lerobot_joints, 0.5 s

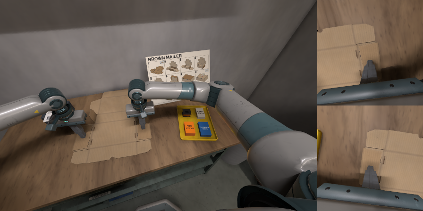R joints 70 21 -81 105 72 -96 86, 541 -33 878, 0 -1 -100, 7 100 -1, 0. L joints 75 51 -87 109 -102 85 -125, 563 282 878, 0 0 -100, 7 100 0, 0. Torso joints 735. Base. Head -14 46. Camera 132 -19 1461, 67 -17 -72, -24 -97 0
{"right_j1.pos": 69.8, "right_j2.pos": 20.5, "right_j3.pos": -81.2, "right_j4.pos": 104.7, "right_j5.pos": 71.7, "right_j6.pos": -96.3, "right_j7.pos": 85.6, "right_grip.pos": 0, "left_j1.pos": 74.8, "left_j2.pos": 50.6, "left_j3.pos": -86.8, "left_j4.pos": 108.8, "left_j5.pos": -102.1, "left_j6.pos": 84.9, "left_j7.pos": -125.3, "left_grip.pos": 0, "t1.pos": 735.2, "forward.pos": 0.0, "left.pos": 0.0, "turn_left.pos": 0.0, "pan.pos": -13.9, "tilt.pos": 46.0}

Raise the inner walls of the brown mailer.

{"right_j1.pos": 72.1, "right_j2.pos": 24.6, "right_j3.pos": -78.6, "right_j4.pos": 109.2, "right_j5.pos": 75.5, "right_j6.pos": -98.7, "right_j7.pos": 85.8, "right_grip.pos": 0, "left_j1.pos": 77.7, "left_j2.pos": 54.0, "left_j3.pos": -85.2, "left_j4.pos": 109.5, "left_j5.pos": -98.6, "left_j6.pos": 87.6, "left_j7.pos": -128.5, "left_grip.pos": 0, "t1.pos": 734.5, "forward.pos": 0.0, "left.pos": 0.1, "turn_left.pos": 0.0, "pan.pos": -14.0, "tilt.pos": 45.9}
